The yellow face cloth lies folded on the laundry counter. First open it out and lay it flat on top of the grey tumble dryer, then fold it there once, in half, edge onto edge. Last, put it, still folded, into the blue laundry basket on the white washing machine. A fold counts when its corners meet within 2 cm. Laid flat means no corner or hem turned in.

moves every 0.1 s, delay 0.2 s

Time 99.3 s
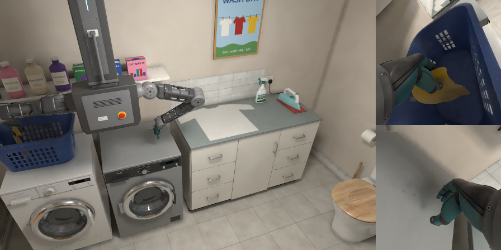C534 R438806661500600500467500594054t515512624i521581625m504582625r487582622e516699625 L202761610487599500429491430008t514462623i521440625m504440624r487443623e246676539

L490503497498490498500
L490503497498489498500
L489503497498489499500
L489503497498489499500
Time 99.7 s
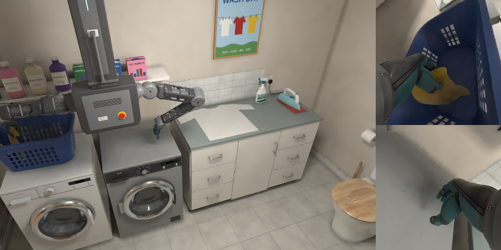C534 R438806661500600500467500594054t515512624i521581625m504582625r487582622e516699625 L198762608490599496438491422008t514462623i521440625m504440624r487443623e246677540

L489503497498490499500i500509497
L489502497498490499500
L490503498498490499500
L492508498498491499500
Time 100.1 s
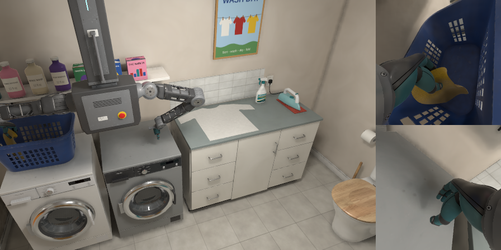C534 R438806661500600500467500594054t515512624i521581625m504582625r487582622e516699625 L193764607493599491452489413008t513463623i521440625m504440624r487443623e246678542

L496514499498493500500
L501522500498496501500
L506529503498499501500
L515528508499502500500
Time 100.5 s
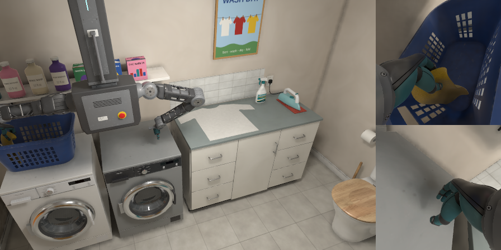C534 R438806661500600500467500594054t515512624i521581625m504582625r487582622e516699625 L191769606494599488461487409008t513463623i521440625m504440624r487443623e245680544

L523523512500504500500
L530519516501506500500
L535517519502507499500
L537520518502511499500e499503506
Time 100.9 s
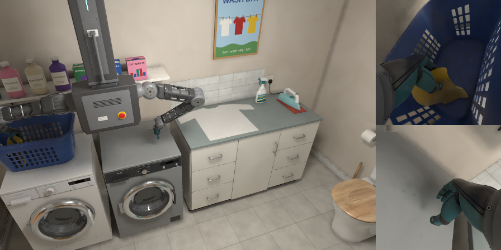C534 R438806661500600500467500594054t515512624i521581625m504582625r487582622e516699625 L199780611494599487457486411008t513463623i521440625m504441624r487443623e245683546

L535525515502514499500e498507513
L533529514502516499500
L532532512502517499500
L532532511502518499500
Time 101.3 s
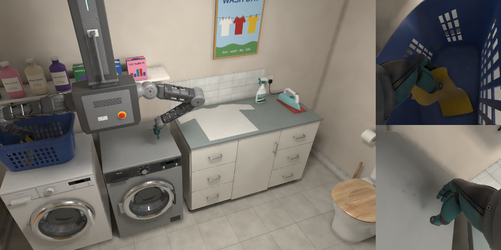C534 R438806661500600500467500594054t515512624i521581625m504582625r487582622e516699625 L212788617493599491443489419008t514463623i521440625m504440624r487443623e245685548

L531531511502518499500
L529527509501517499500
L527523507501515498500
L525519505501514498500
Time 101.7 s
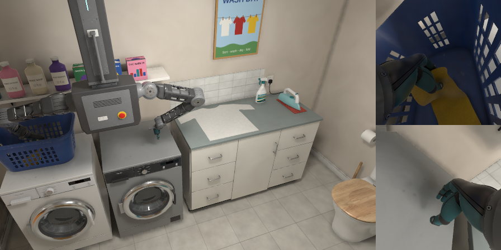C534 R438806661500600500467500594054t515512624i521581625m504582625r487582622e516699625 L227803623493600496422492438007t515462623i521440625m504440624r487443623e246694557

L524517505501514497500
L523516504501514497500
L522515504501513497500
L520513503501511498500t500490497
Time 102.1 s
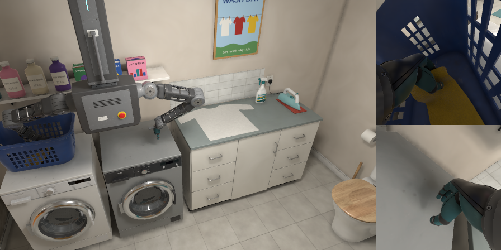C534 R438806661500600500467500594054t515512624i521581625m504582625r487582622e516699625 L237810625496600498411495455007t517462623i521440626m504440625r487443622e247700563

L516510503500509498500
L511506501500506499500
L507503502
L504501501t499494498i500508498r500500499
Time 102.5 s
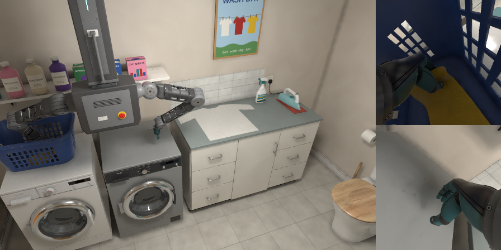C534 R438806661500600500467500594054t515512624i521581625m504582625r487582622e516699625 L244814626498600499406498467007t517461623i521439626m504440625r487443622e249703566

L504501501t498503500i500502499m500498500r500496499
L504500501t498508501i500498499m500496500r501493499
L504500501t497511501i500495499m500493500r501490500
L503499502t498510501i500493500m500494501
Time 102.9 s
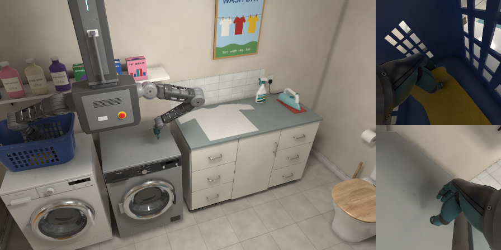C534 R438806661500600500467500594054t515512624i521581625m504582625r487582622e516699625 L246815627498600499405498468009t517463623i521439626m504440625r487441622e249704566

L503498501t499508501i500493501m500494501r500494500
L503495501t500504500r500496500
L503494501t500504500i500495500m500495500r500495500
L503493501
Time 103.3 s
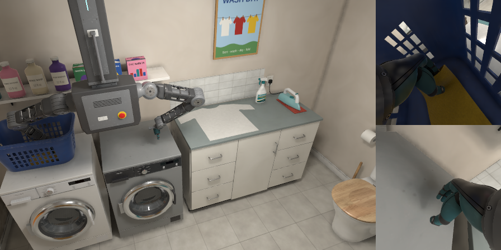C534 R438806661500600500467500594054t515512624i521581625m504582625r487582622e516699625 L247814627498600499405498468029t515475625i521431626m504431625r488431622e248703566

L503493501t500504500i500496500m500496500r500496500
L500491500t500504500i500497500m500496500r500496500
L496488500501500500500t500506500i500495500m500495500r500495500
L486480497503501501500m500496500r500496500e495485491
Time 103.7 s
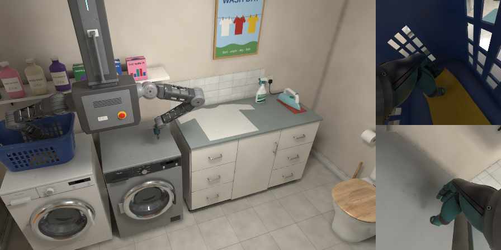C534 R438806661500600500467500594054t515512624i521581625m504582625r487582622e516699625 L248811628498600499405498468036t515478624i521427626m504427625r488427622e248702565

L476473495505502502500t500505500i500495500m500496500r500496500
L470469493505503503500t500504500i500496500m500496500r500496500
L470469492505503503500t501505500i500495500m500495500r500495500
L469468493506503503500t501505500i500496500m500496500r500495500
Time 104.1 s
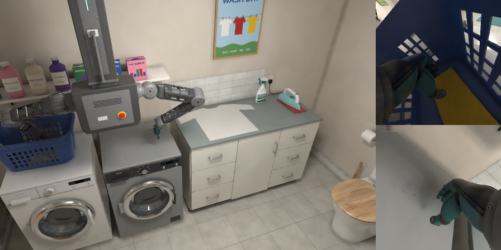C534 R438806661500600500467500594054t515512624i521581625m504582625r487582622e516699625 L240801626495600505405497470049t514485624i521421625m504421625r488421622e246694559

L469469493506503503500t500505500i500496500m500496500r500495500
L475474494504503502500t500503500m500497500
L483482495503502502500
L491491498
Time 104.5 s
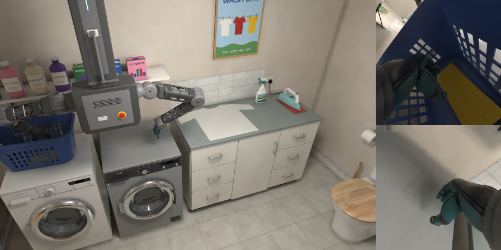C534 R438806661500600500467500594054t515512624i521581625m504582625r487582622e516699625 L229789623492599513404495473058t515490624i521417625m504417625r488416622e245689554

L497497499
hold
L500500500
L500500500
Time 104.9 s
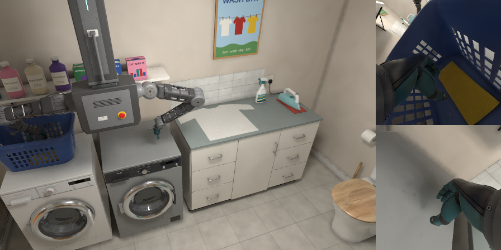C534 R438806661500600500467500594054t515512624i521581625m504582625r487582622e516699625 L225786623491598515403495474060t515490624i521416625m504416625r488415622e245687552

L502501502499502500500
L505503504498505500500
L509505508496509501500
L512506510495513502500
L515508512494516502500
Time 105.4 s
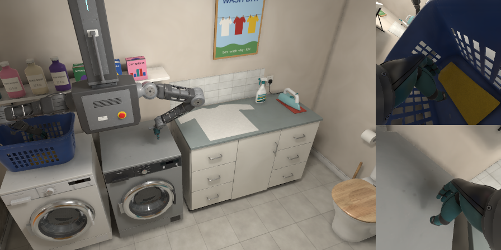C534 R438806661500600500467500594054t515512624i521581625m504582625r487582622e516699625 L226786623491599514403494478060t515490624i521416625m504416625r488415622e245688553

L516509512493517502500
L517509513492517502500e503509528
L517509513492516502500e503508531
L516508514493516502500e505509529
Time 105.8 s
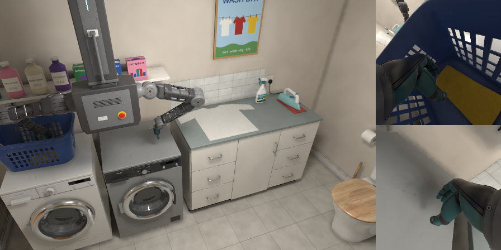C534 R438806661500600500467500594054t515512624i521581625m504582625r487582622e516699625 L232789628491599507400491500060t515490624i521416625m504416625r488415622e245692561

L516509513494517502500
L516510512495518501500
L516510512497518501500
L515509511500518501500
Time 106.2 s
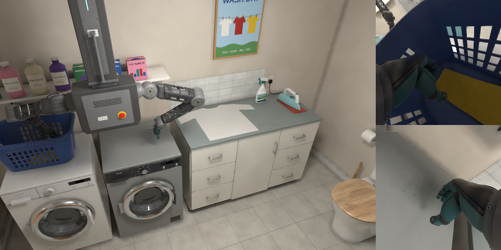C534 R438806661500600500467500594054t515512624i521581625m504582625r487582622e516699625 L239794633489599499405489528060t515490624i521416625m504416625r488415622e248697576

L514509511501518500500
L514510511502518499500
L514510512502518499500
L514510511502518500500
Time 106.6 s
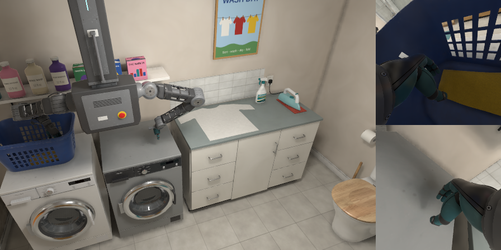C534 R438806661500600500467500594054t515512624i521581625m504582625r487582622e516699625 L245798638488599502415489552060t515490624i521416625m504416625r488415622e250700583

L514509512502518500500
L514509511502517500500e506502514
L512508509502516499500
L509506507502512499500
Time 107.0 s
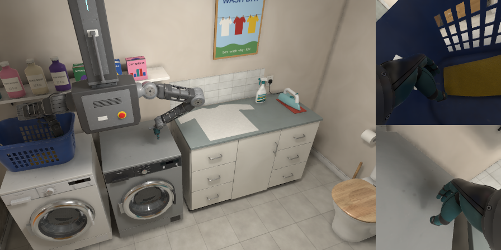C534 R438806661500600500467500594054t515512624i521581625m504582625r487582622e516699625 L250801643490599507429488570060t515490624i521416625m504416625r488415622e253703587

L506504505501508500500
hold
hold
hold
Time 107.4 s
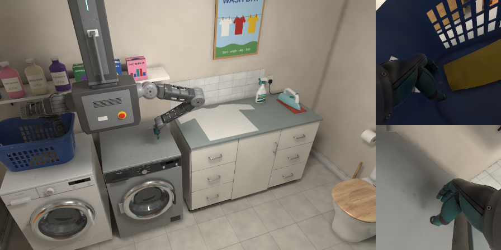C534 R438806661500600500467500594054t515512624i521581625m504582625r487582622e516699625 L254804646492599511443486581060t515490624i521416625m504416625r488415622e255703592

L500501500
L500502498500501500500t500499500m500501500r500501500
L499506489500503499500
L497510477499505499500t500498500r500502500
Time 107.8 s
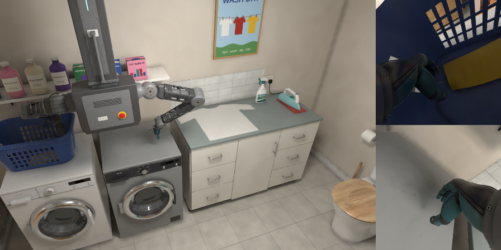C534 R438806661500600500467500594054t515512624i521581625m504582625r487582622e516699625 L254804646492599511444486582060t515490624i521416625m504416625r488415622e255704592

L496514468498506499500t500494500i500503500m500501500r500502500
L496516465497507499500t500498500m500503500r500503500
L496518463497508499500t500496500m500502500
L496517465498508498500t500501500i499500500m500501500
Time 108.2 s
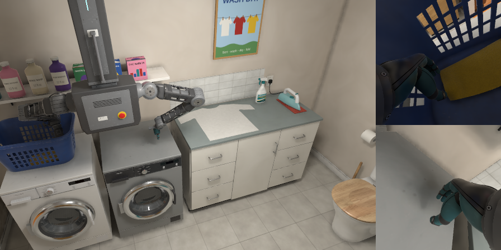C534 R438806661500600500467500594054t515512624i521581625m504582625r487582622e516699625 L253810634494599509451489587054t515486624i521418625m504417625r488417622e253704585

L497516474499506499500i500501500m500501500e498501492
L498515485499503500500t500501500
L500514496i500501500
L500514498
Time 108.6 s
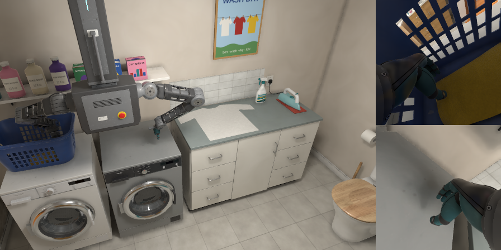C534 R438806661500600500467500594054t515512624i521581625m504582625r487582622e516699625 L252817624496600508459491591053t515487624i521419625m504419625r488419622e252705582

L500514500
L500513500t500499500r500505500
L500509501t500495500i500503500m500502500r500506500
L500505502i500505500m500505500r500504500
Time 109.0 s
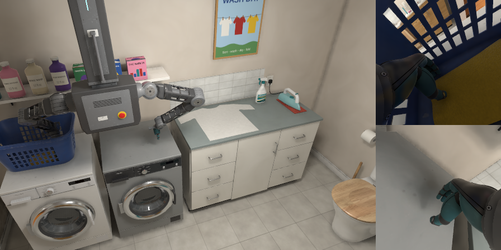C534 R438806661500600500467500594054t515512624i521581625m504582625r487582622e516699625 L252823623496600507459492591053t515487624i521420625m504419625r488419622e254709584

L499503502501500500500t500497500i500502500m500502500r500503500
L499502502t500492499i500505499m500503499r500503500
L499502502501500500500t501486498i500508499m500504499r500504500
L500502503t501486498i500509499
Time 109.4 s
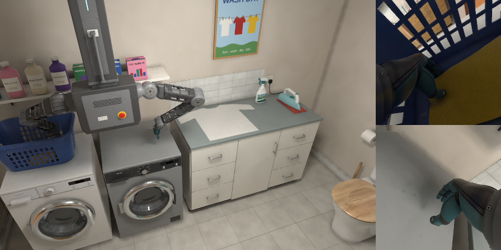C534 R438806661500600500467500594054t515512624i521581625m504582625r487582622e516699625 L252823624496600508459491591045t515482624i521423625m504423625r488425622e255710584

L500502501501500501500t501487498i500507499m500504500r500503500
L499502502501500501500t501489498i500507499m500504500r500504500
L499502502502500501500i500507499m500504500r500504500
L500502502t501492498i500507499m500504499r500504500
